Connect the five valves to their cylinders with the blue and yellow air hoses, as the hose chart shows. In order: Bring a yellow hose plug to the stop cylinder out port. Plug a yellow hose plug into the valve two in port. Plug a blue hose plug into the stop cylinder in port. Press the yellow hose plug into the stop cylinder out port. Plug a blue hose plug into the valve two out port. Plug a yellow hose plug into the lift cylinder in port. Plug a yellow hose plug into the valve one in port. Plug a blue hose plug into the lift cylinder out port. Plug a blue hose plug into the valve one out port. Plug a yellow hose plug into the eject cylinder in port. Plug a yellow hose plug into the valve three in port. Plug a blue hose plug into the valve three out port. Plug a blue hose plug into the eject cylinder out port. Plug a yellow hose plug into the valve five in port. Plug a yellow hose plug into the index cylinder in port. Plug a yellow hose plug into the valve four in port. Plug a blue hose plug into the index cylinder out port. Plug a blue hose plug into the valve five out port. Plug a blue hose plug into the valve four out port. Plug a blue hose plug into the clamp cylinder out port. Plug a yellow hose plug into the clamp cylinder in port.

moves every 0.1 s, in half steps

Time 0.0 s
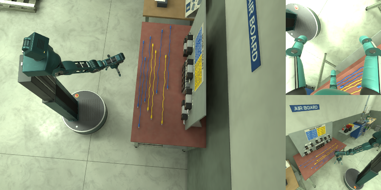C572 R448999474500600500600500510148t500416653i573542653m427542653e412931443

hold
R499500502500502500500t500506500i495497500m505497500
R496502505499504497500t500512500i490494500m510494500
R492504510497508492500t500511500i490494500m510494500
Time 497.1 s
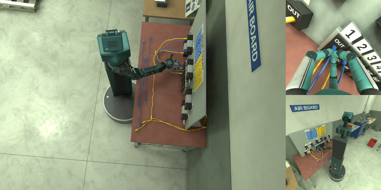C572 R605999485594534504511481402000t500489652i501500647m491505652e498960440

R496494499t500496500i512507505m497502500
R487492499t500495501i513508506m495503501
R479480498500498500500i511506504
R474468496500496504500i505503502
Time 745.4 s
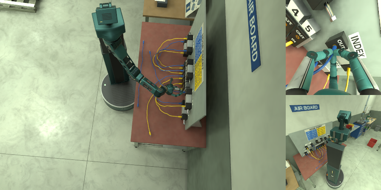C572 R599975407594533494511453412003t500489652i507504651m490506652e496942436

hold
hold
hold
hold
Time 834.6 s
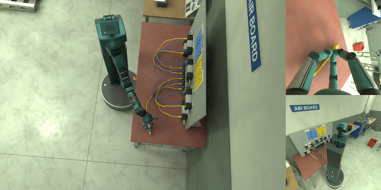C572 R532999330519563425423462448000t500491653i505503652m491505654e479971423

R500456500e499460502
R500448500e499460504
R500452500e499462502
R500460500e499462502
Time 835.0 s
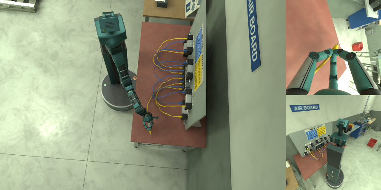C572 R532999330519563425423462448000t500491653i505503652m491505654e479963423

R500462500e499460502
R500462500e500460500
R500462500e500460500
R500460500e499460502
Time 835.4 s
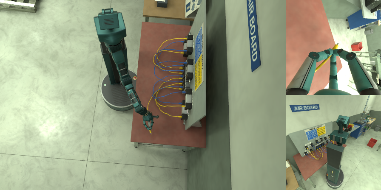C572 R532999330519563425423462448000t500491653i505503652m491505654e479954423

R500458500e499460502
R500460500e499460502
R500464500e500460500
R500474500e501458498
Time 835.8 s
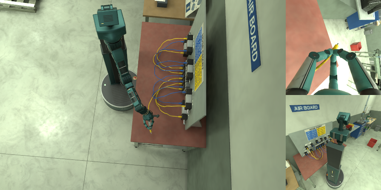C572 R532999330519563425423462448000t500491653i505503652m491505654e479946423

R500488500
hold
hold
hold
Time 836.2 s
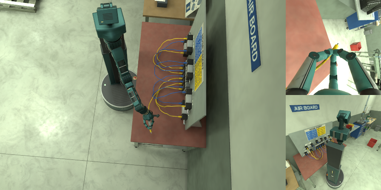C572 R532998330519563425423462449000t500491653i505503652m491505654e479943423

hold
R497498507
R495496517498498499500
R491494535498496499500
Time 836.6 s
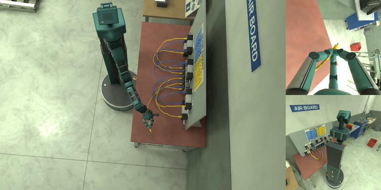C572 R531998332519563425424462448000t500491653i505503652m491505654e478944425

R487492549500494500500
R484490562500490500500
R484486569498488499500
R485486571498488499500
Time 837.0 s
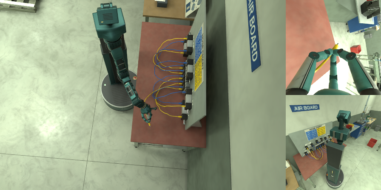C572 R528996344524563426427461443000t500491653i505503652m491505654e473951437

R489486571500488500500
R492486570500488500500
R494486571498488499500
R496488571498486499500
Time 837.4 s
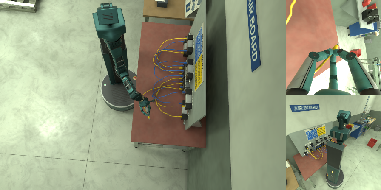C572 R526993361532562428433461437000t500491653i505503652m491505654e467955449

R500488571498486499500
R504488572498486499500
R508488574498484499500
R510490573500482500500
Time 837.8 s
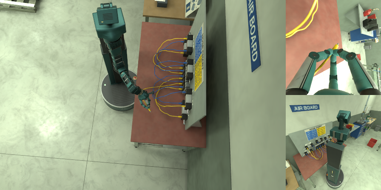C572 R527990375539561431439461431000t500491653i505503652m491505654e462957460

R511490571500482500500
R511490571498482499500
R510488573499480497500
R512486573499480497500
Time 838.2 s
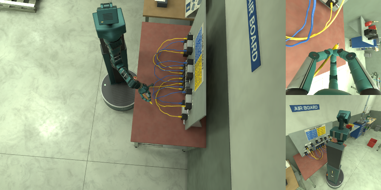C572 R530988393550560437450460423000t500491653i505503652m491505654e457958469

R515486572499480497500
R515488572498478499500
R513488572498478499500
R515486572500478500500
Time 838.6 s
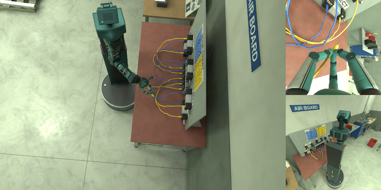C572 R532985406558559444461460417000t500491653i505503652m491505654e451957475

R517484571501476498500
R521482573499474497500
R524482576499472497500
R528484577500470500500
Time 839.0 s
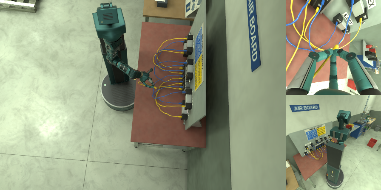C572 R538981425569558457478459411000t500491653i505503652m491505654e447956477

R529488574501468498500
R533486569499470497500
R536484561499470497500
R540482550501472498500
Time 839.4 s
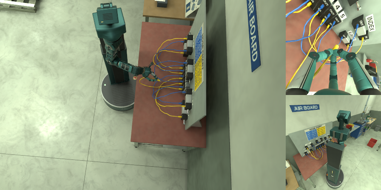C572 R545978439578557472498459409000t500491653i505503652m491505654e446957475

R541482538501474498500
R544478526501478498500
R549476517500480496500
R558472512500480496500
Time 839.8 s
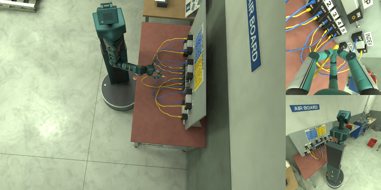C572 R553974444582555483509459409000t500491653i505503652m491505654e454958469

R565470508500482496500
R565468504500486496500
R558472501500488496500
R541478499500492496500
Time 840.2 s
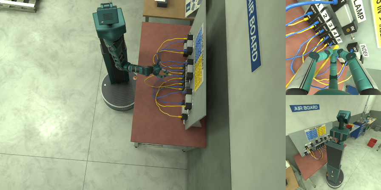C572 R568967446585552493519458411000t500491653i505503652m491505654e467957462

R524488499501494498500
R511494500
hold
hold
hold
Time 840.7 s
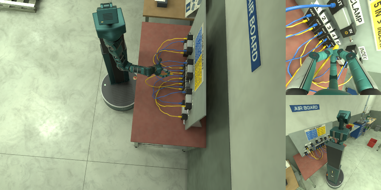C572 R570966446585552495520458412000t500491653i505503652m491505654e471957460

R508498497
R517496494
R533494493499500502500
R547494490
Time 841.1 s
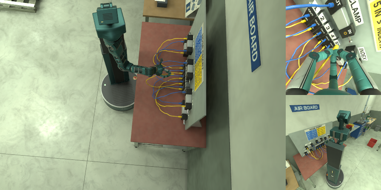C572 R572965445585552495520458412000t500491653i505503652m491505654e474956459

R558494490500500504500
R560494489
R553494491
R544496492499500502500
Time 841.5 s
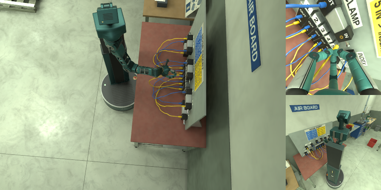C572 R585964443584554495521458412000t500491653i505503652m491505654e485952455

R535496494
R529500496
R522508498
R517514500
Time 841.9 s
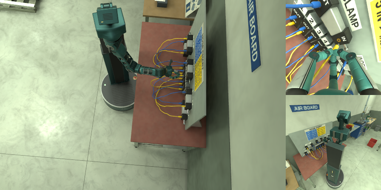C572 R592965442584555495522458412000t500491653i505503652m491505654e491950453

R508514501
R504510500
hold
hold
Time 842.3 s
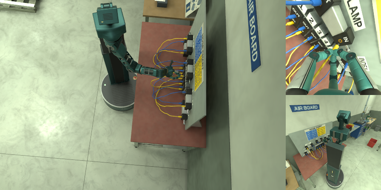C572 R593967442584555495522458412000t500491653i505503652m491505654e491950453

hold
R507500498501498503500
R513500499501496503500
R517500496501494503500
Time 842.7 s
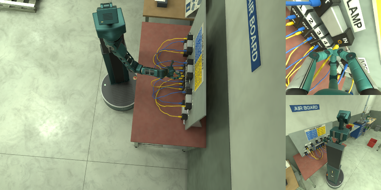C572 R595967442583556496524459412000t500491653i505503652m491505654e493949453

R516502498500494504500
R513500499
R509498499
R507498498
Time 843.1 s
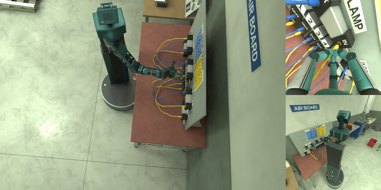C572 R598967442582557498526459413000t500491653i505503652m491505654e496947451

R506498500
R504500500
R505500498
R507500498
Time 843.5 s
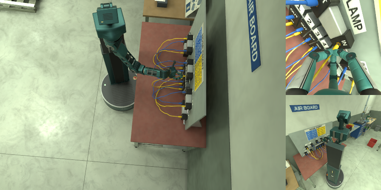C572 R599967442582557498526459413000t500491653i505503652m491505654e497946451

R506500500
R508500501
R511500500
hold
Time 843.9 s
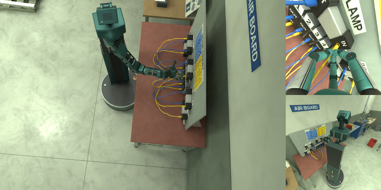C572 R600967442582557498526459413000t500491653i505503652m491505654e498946451

R507500498
hold
hold
hold
Rt500507496i495497496m510494494
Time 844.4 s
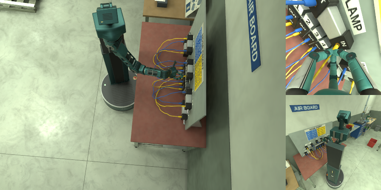C572 R600967441582557498526459413000t500491653i505503652m491505654e498946451

Rt500501498i501501499m503498497
R502500501t500494499i508504500m496502498
Rt500492500i509505501m494503499
Rt500492500i508505501m494503499
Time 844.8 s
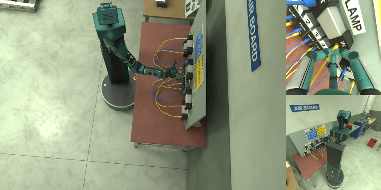C572 R600967441582557498526459413006t500488652i508505652m489506653e498946451

Rt500496500
Rm498501500
hold
hold
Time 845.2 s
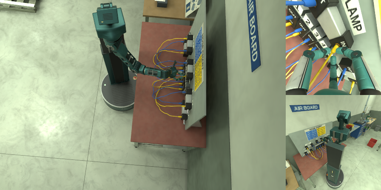C572 R600967442582557498526459413019t500482652i515509653m485509653e498946451

R497502501t500501500
R496502500500502494500
R496504500500502485500
R496506500498504478500
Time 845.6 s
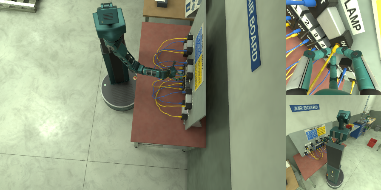C572 R600967442586551497522457412018t500483652i515509653m485509653e496947452

R496506500497504475500
R496506500497504475500
R496506499499504474500
R498506499500504478500
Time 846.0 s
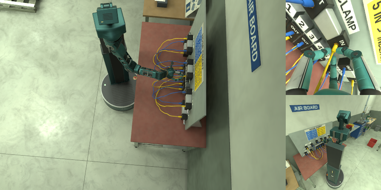C572 R599968442593537494513454412018t500483652i515509653m485509653e488951454

hold
hold
hold
Rt500505500i496497500m504497500
hold
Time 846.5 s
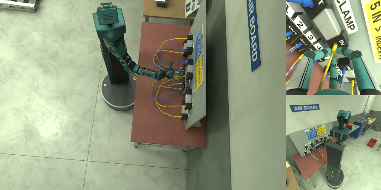C572 R599968442594532493510453412017t500484652i514508653m485509653e486952455

Rt500505500i495497500m505497500
Rt500503499i495497498m505497498
Rt500510495i487493493m513493493
Rt500501500i499500500m501499500
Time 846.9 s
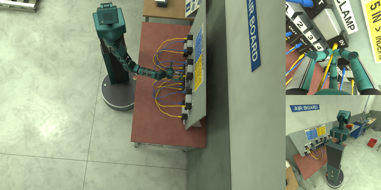C572 R599968442594532493510453412003t500489652i506504650m490506652e486952455

Ri503502502
Rt500500501
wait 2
Rm502499499
Rt500500499
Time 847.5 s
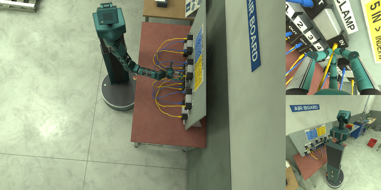C572 R599968442594532493510453412007t500488653i510506653m489506653e486952455

hold
R502498501m502499499
R506498500m502499499
R511498500t500501500m503499499
R513498501
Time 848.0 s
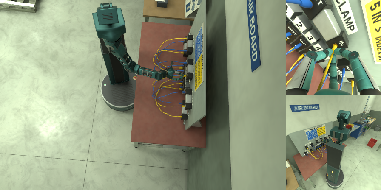C572 R600968442594533493510453412006t500488652i510506653m490506652e487952455

R513498499
R516500498
R516502498
hold
